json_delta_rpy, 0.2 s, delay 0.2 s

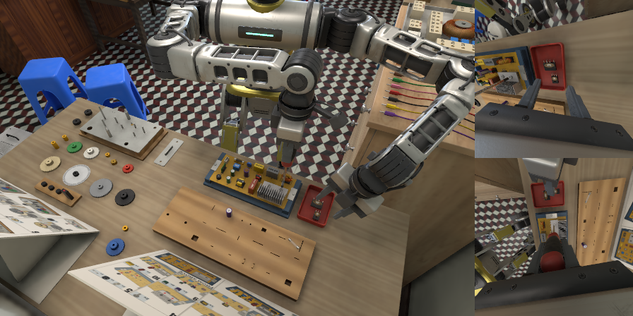R 403 126 181, 0 0 -100, 100 -7 0, 29. L 441 248 50, -7 -34 -94, 52 79 -32, 50. Base. Camera 838 124 673, -61 -17 -77, -24 97 -2

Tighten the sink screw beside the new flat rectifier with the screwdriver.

{"right": {"position": {"x": 0.5, "y": 0.0, "z": 0.4}, "rotation": {"roll": 0.0, "pitch": 0.0, "yaw": 23.5}, "grip": 0.00}}
